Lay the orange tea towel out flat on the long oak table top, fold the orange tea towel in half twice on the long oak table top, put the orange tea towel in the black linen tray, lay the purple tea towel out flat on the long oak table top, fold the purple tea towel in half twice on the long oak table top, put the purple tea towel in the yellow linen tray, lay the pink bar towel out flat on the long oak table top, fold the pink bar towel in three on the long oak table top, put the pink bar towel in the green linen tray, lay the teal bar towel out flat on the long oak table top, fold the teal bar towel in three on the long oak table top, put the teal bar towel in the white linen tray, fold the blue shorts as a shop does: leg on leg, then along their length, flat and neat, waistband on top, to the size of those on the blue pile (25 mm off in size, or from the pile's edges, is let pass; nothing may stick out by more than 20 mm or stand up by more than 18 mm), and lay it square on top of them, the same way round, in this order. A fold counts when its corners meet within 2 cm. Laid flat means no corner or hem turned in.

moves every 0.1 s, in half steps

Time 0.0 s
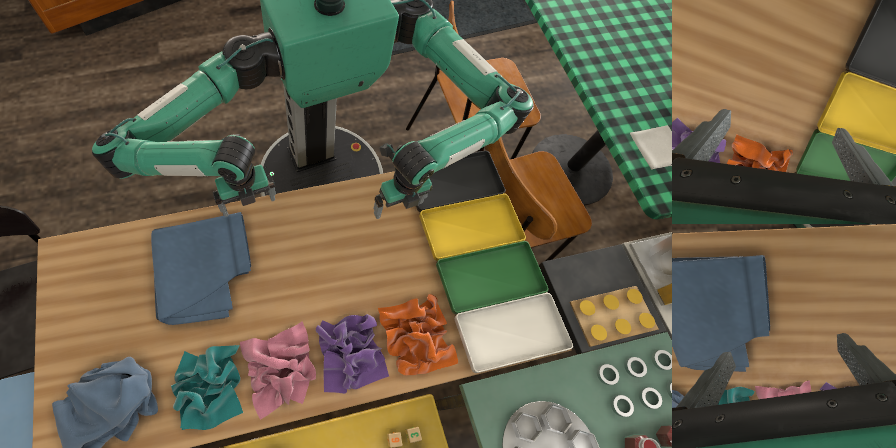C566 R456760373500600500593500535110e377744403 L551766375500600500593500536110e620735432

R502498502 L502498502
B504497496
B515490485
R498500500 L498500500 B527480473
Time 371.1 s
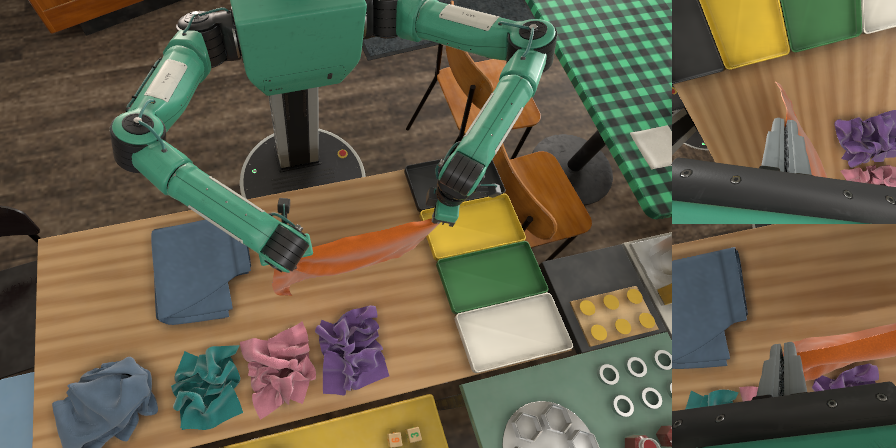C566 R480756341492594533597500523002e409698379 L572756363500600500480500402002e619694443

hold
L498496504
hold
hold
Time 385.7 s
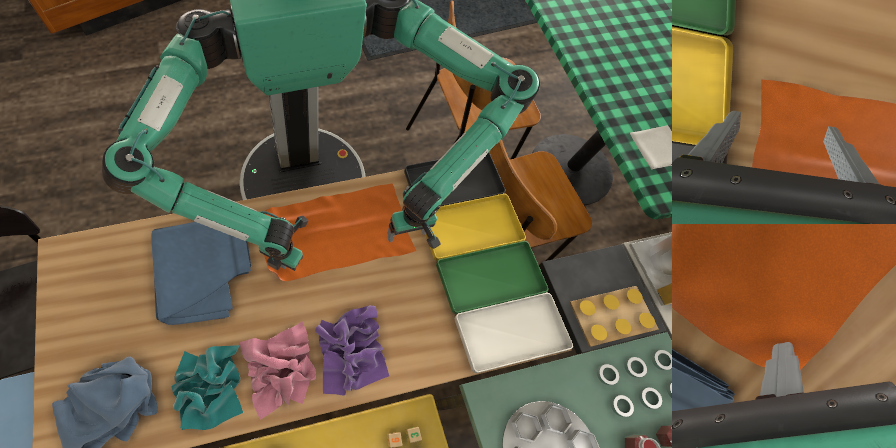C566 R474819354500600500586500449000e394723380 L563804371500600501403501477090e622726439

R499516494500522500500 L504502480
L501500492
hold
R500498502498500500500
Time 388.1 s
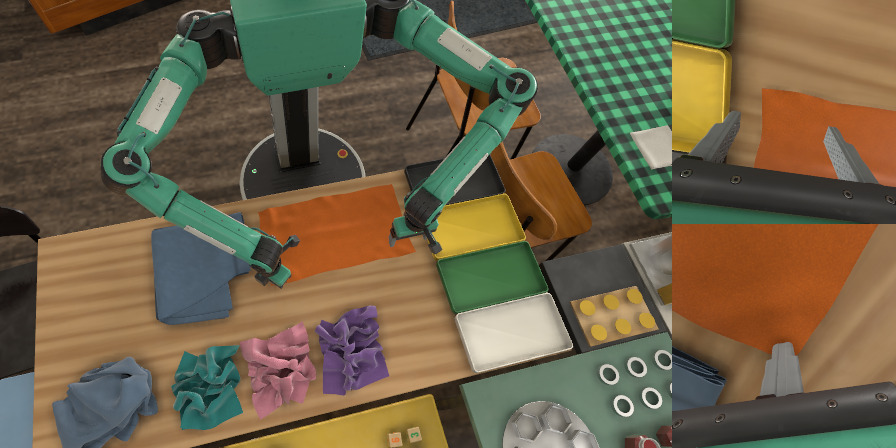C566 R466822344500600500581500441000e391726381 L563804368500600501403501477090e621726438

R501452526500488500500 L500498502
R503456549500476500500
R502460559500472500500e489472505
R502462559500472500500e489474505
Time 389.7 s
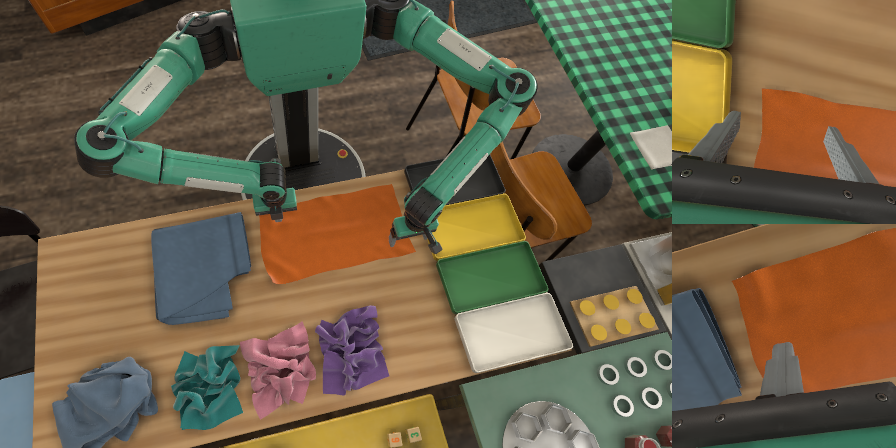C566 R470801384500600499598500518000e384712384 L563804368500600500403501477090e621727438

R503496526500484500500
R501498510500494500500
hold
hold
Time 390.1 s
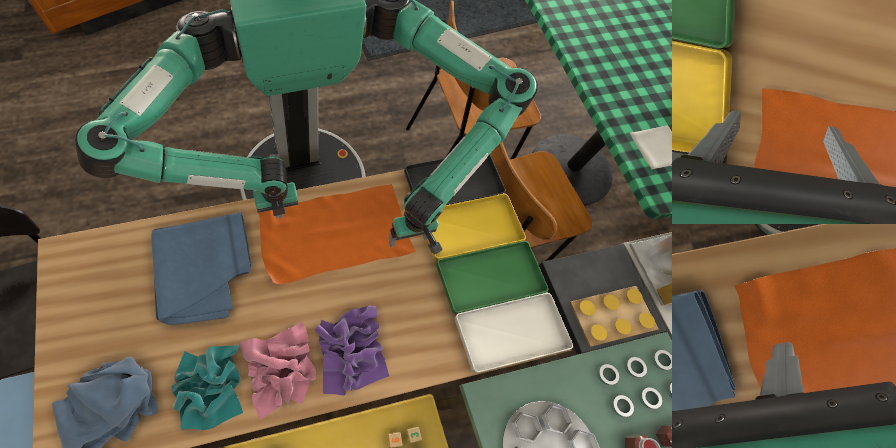C566 R471801386500600499597500523000e384711384 L563804368500600500403501477090e621727438

B500501500
B500510500
B500524500
B500536500
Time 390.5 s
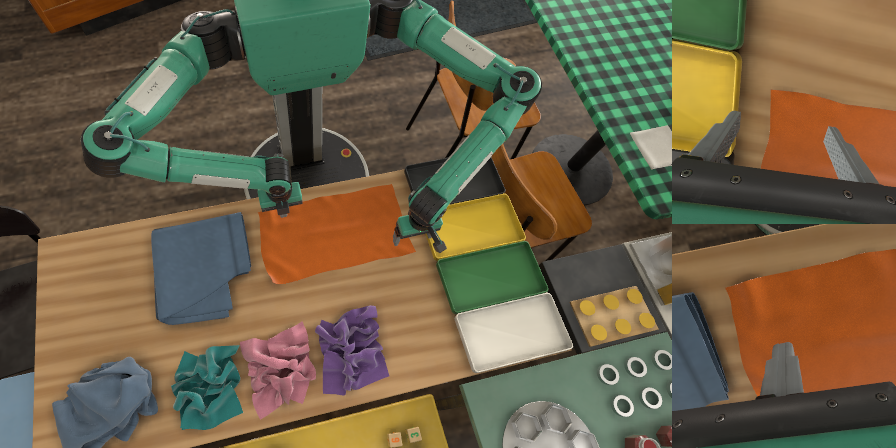C566 R476801388501600500597499523000e389712385 L569804369501600501403501477090e625727439

B500540500
B500533500
B500516500
hold
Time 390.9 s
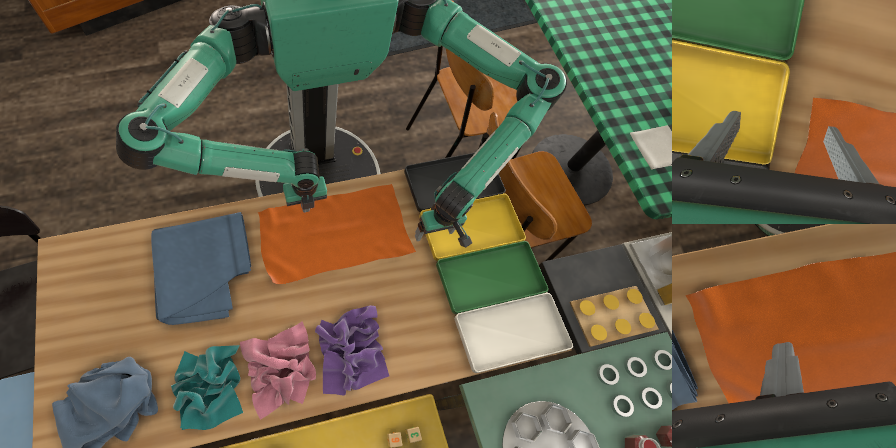C566 R489801391499600499597501523000e401712388 L582805373500600500403500477090e638727442

R484502498
hold
hold
hold
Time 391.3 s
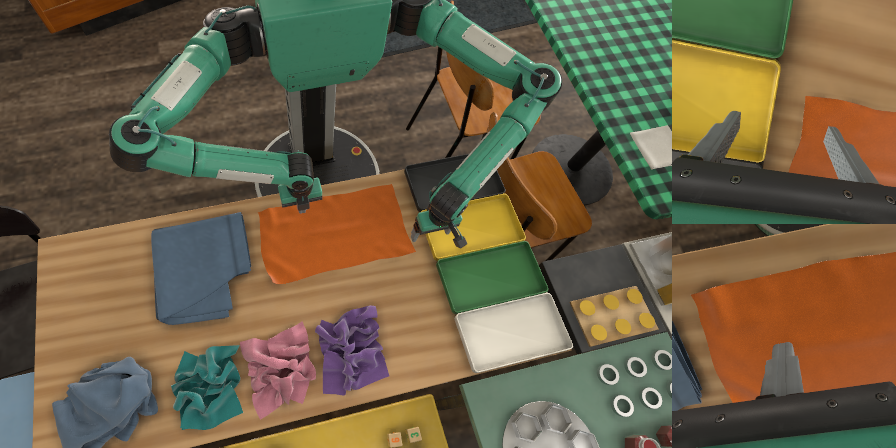C566 R487801390500600500597500523000e401712388 L580804372501600500403501477090e637727442

hold
hold
hold
hold
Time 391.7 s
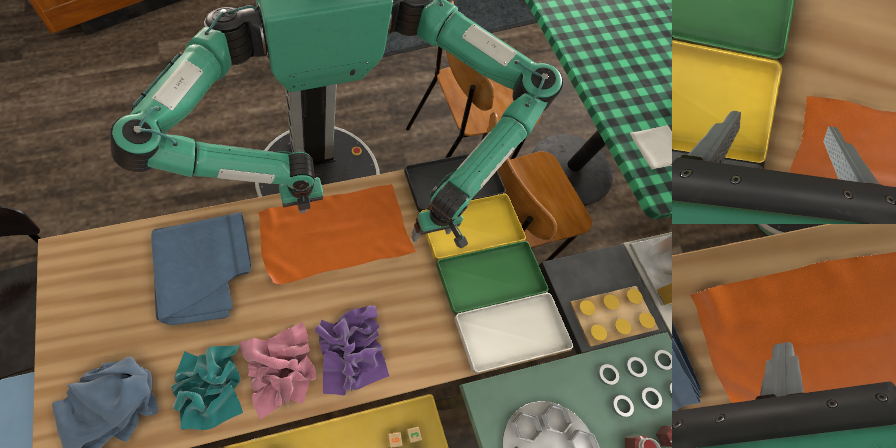C566 R487801390500600500597500523000e401712388 L580804372501600500403501477090e638727442

R513498509500500500540 L458490494500500500493
R526496517500500500540 L417482484
R530496517500500500540 L397478480
R528496517500500500522 L399478482500500500493
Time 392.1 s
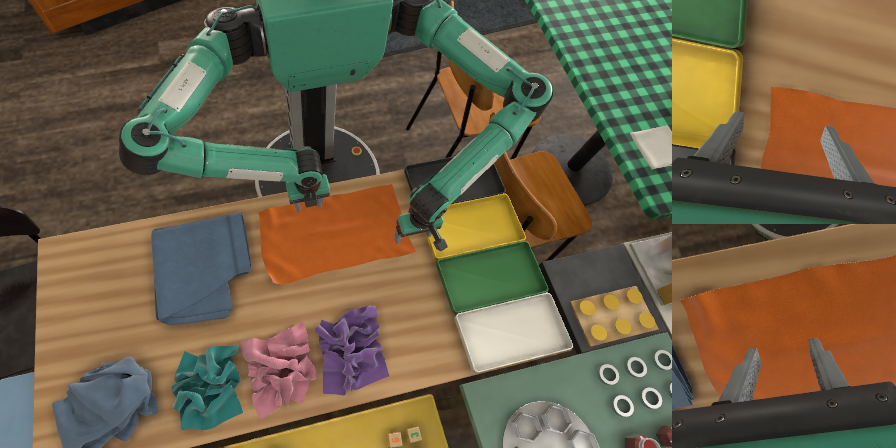C566 R493801393500600500597500523056e406712386 L564801369501600501403501477076e630726434

R528496519 L401478482
R530496519 L403480484498500500493
R528496517 L401478484e428490451
R529498515 L399474486500500502493
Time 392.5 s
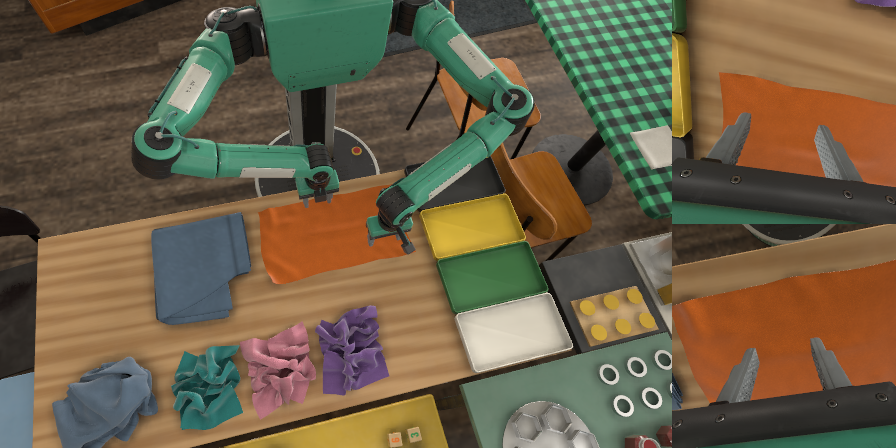C566 R499800396500600500597500523056e412712384 L542797365501600500403501477062e616725423

R529498515 L399472484
R530498517 L401476482500500500494
R530498519e537498492 L401478482498500500500
R528496517 L407480487
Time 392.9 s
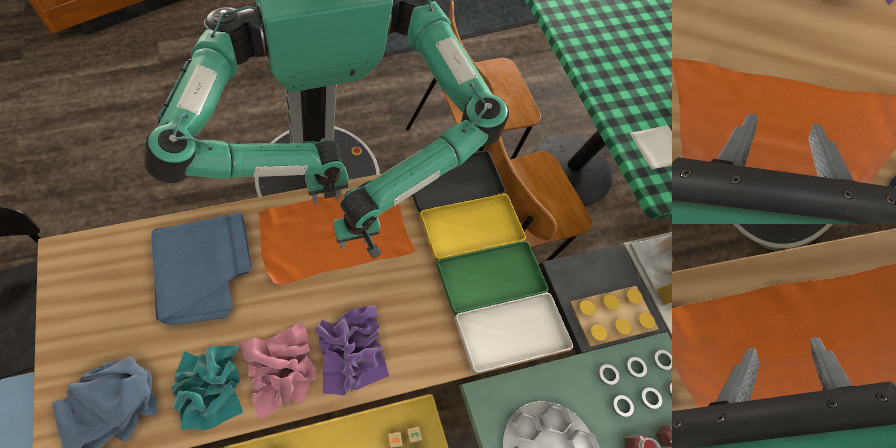C566 R505800400500600500597500523056e420712382 L521792361500600500403500477056e598723415

R519496512 L442486494
hold
hold
hold
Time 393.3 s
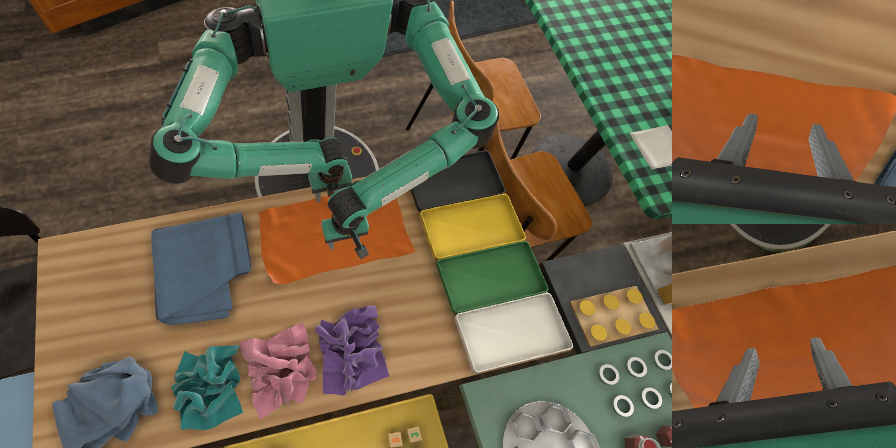C566 R507800400500600500597500523056e423712381 L516791360500600500403500477056e592723413

hold
hold
L502498502
R502498502
hold
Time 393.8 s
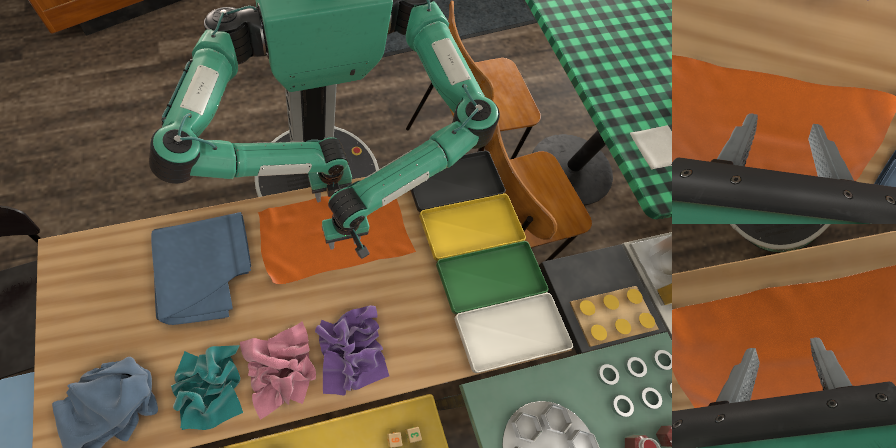C566 R507800400500600500597500523056e423712381 L516791360500600500403500477056e592723413

L502498502
hold
hold
R499524508 L500536504
R499550514 L499576506500502500500
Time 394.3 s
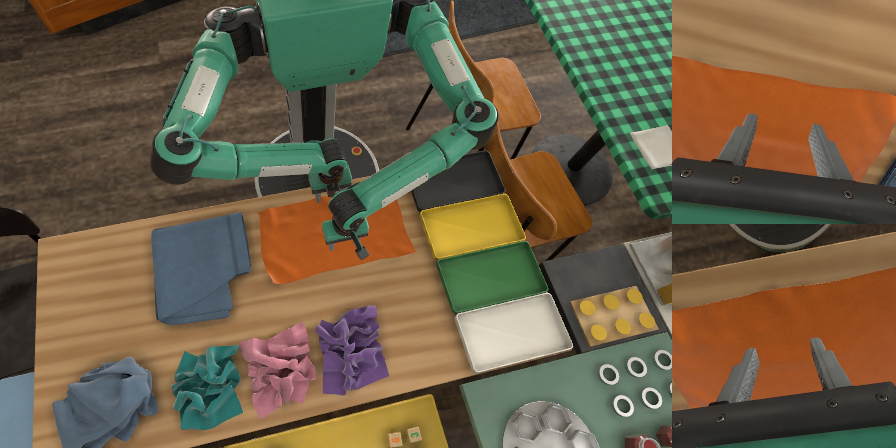C566 R507803401500600500597500523056e423713381 L516796361500600500403500477056e592724413

R498564516500502500500 L499594506
R498562516 L499588506500502500500
R498562518500502500500 L499586508
R500556516e517536496 L499578508
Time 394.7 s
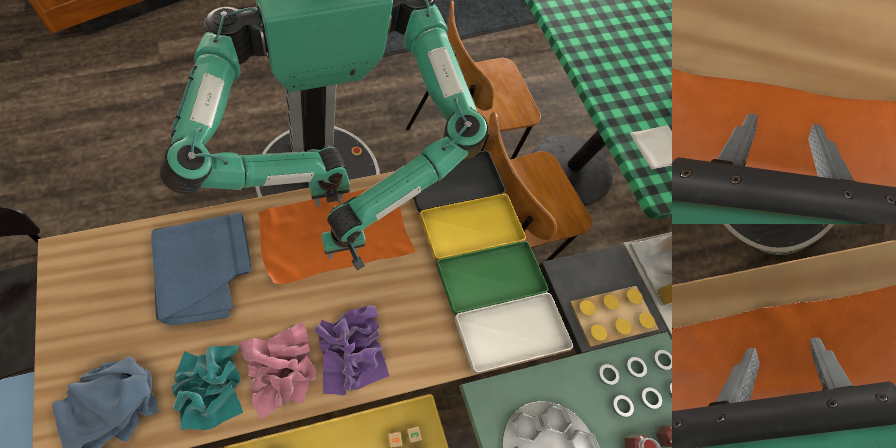C566 R507817404500600500598500521056e426722380 L516816362500600501402500479056e590735413

R501534510e512520497 L502548504
R499510506 L502516502500502500500
hold
R500498502
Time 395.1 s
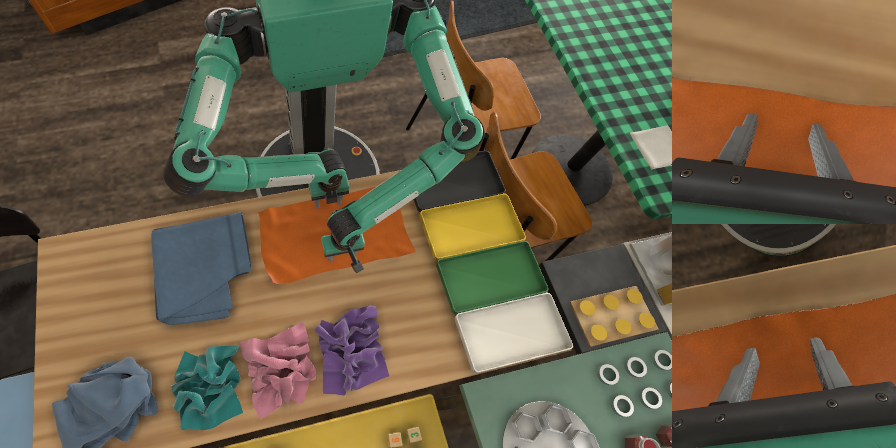C566 R506820405500600500598500521056e427724380 L516820362500600501402500479056e589739413

hold
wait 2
R502498500
hold
hold
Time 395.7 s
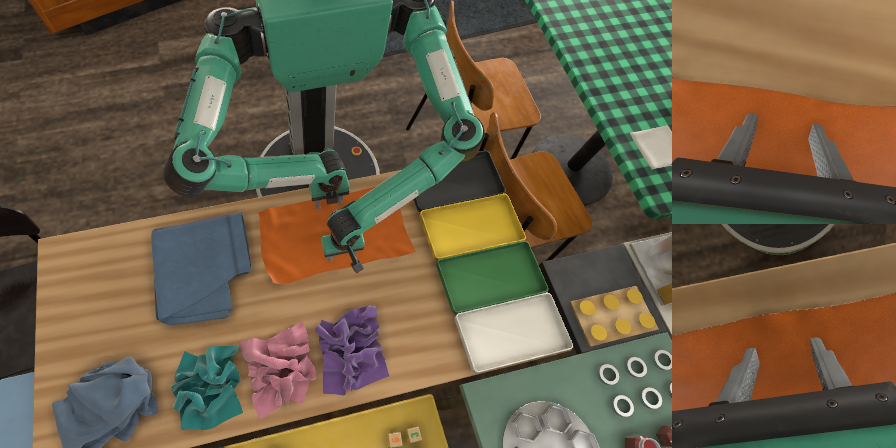C566 R507820405500600500598500521056e427725380 L516820362500600501402500479056e589739413

hold
R500508504500502500500 L500508504
R498518504 L500518504498500502500
R498524504 L500522504
R500522504 L502520504
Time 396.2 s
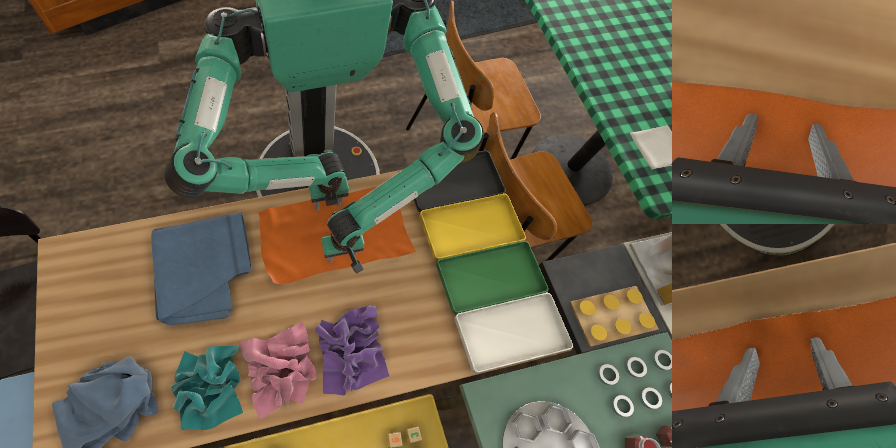C566 R506824405500600500598500521056e427727380 L516823362500600500402500479056e589741413

R500512504 L500512504
R500506502
hold
hold
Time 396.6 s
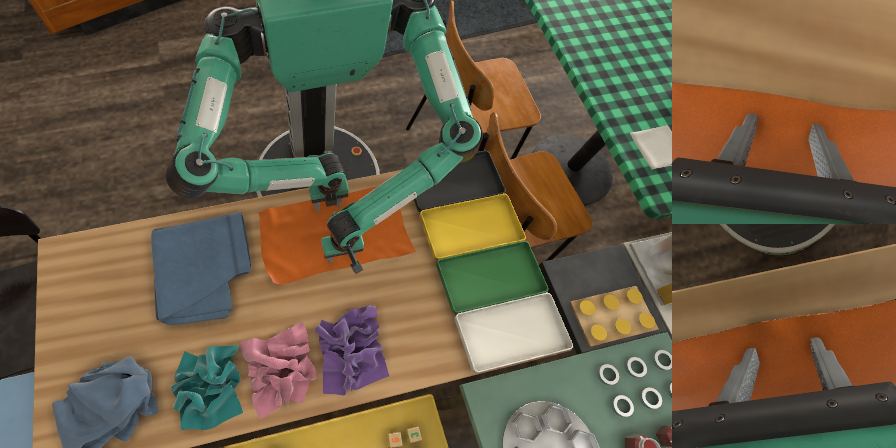C566 R506825405500600500598500521056e428728380 L516824362500600500402500479056e589742413

R500506502500500500497 L502504502500500500497
R500506502500500500508 L502504502500500500496
hold
R500506502500500500497 L500502502500500500497
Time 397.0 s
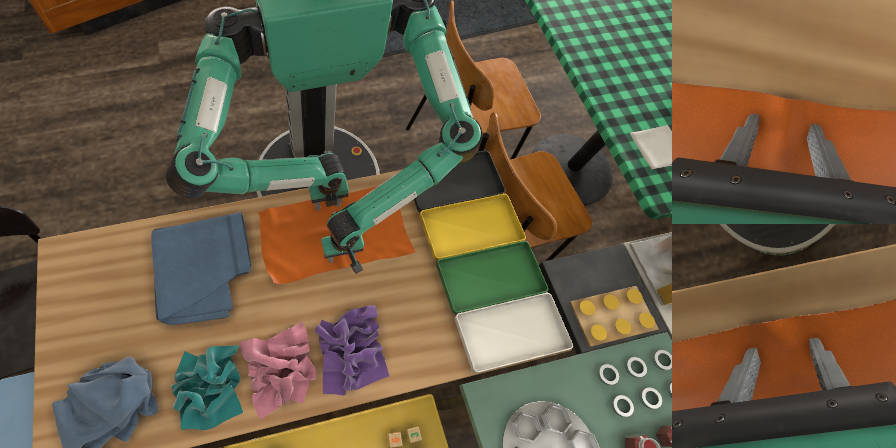C566 R506825405500600500598500521053e428728380 L516824362500600499402500479050e589742413

hold
R500506502500500500497 L500502502500500500497
hold
R500506502500500500497 L502502502500500500497
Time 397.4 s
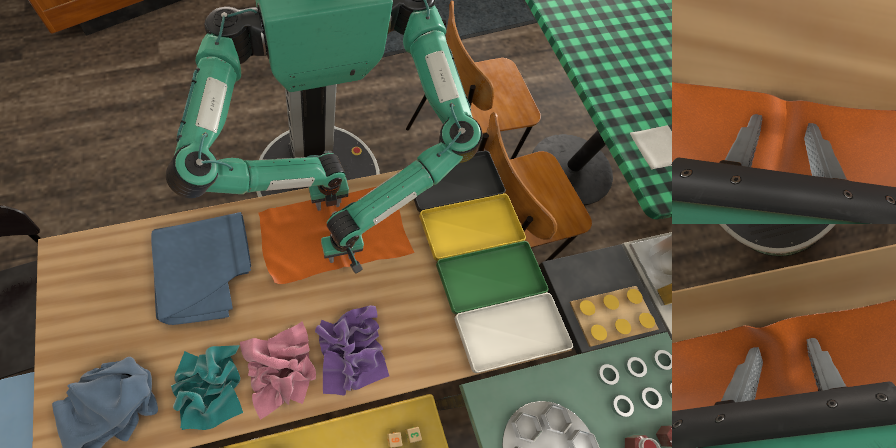C566 R506825405500600500598500521046e428728380 L516824362500600499402500479044e589742413

hold
R500506502500500500497 L502502502502500500497
hold
R500506502500500500497 L502504502500500500497
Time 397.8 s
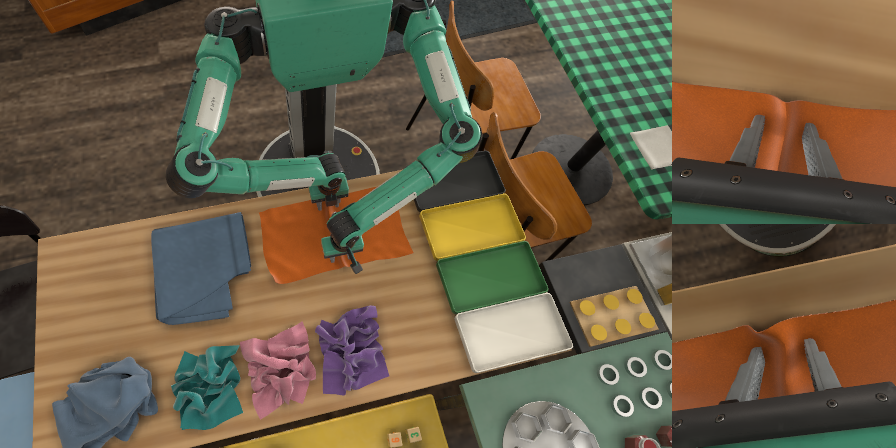C566 R506825405500600500598500521041e428728380 L516824362500600500402500479038e589742413

hold
R500506502498500500497 L502502502500500500497
hold
R500506502500502500497 L502504502500500500497
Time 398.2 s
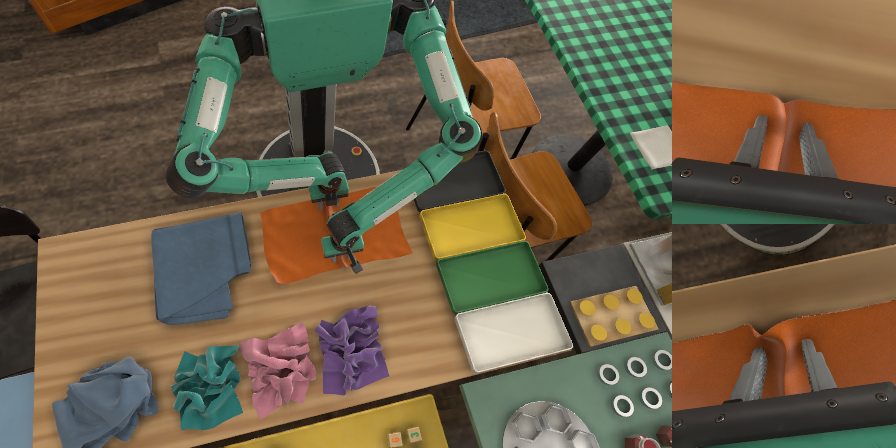C566 R506825405500600499598500521035e428728380 L516824362500600500402500479033e589742413

hold
R500506502500500500497 L502502502500500500497
hold
R500506502500500500497 L500504502500500500497
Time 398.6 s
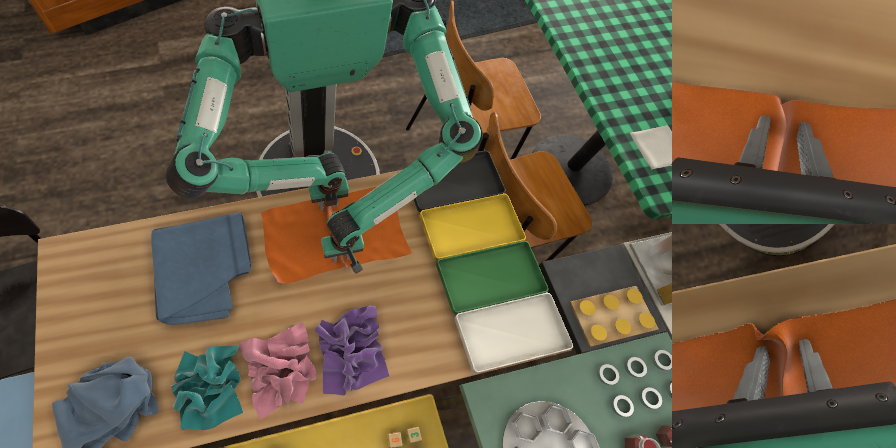C566 R506825405500600500598500520030e428728380 L516824362500600499402500480027e589742413

hold
R500506502500500500497 L502502502500500500497
hold
R500506500500500500497 L502504502502500500497
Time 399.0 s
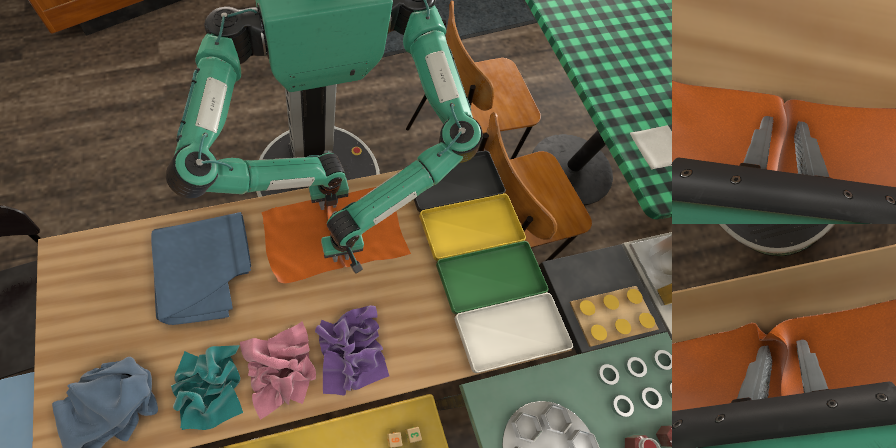C566 R506825405500600500598500521025e428728380 L516824362500600499402500480022e589742413

hold
R500506502500500500497 L502502502500500500497
hold
R500506502500500500497 L502504502500498500497
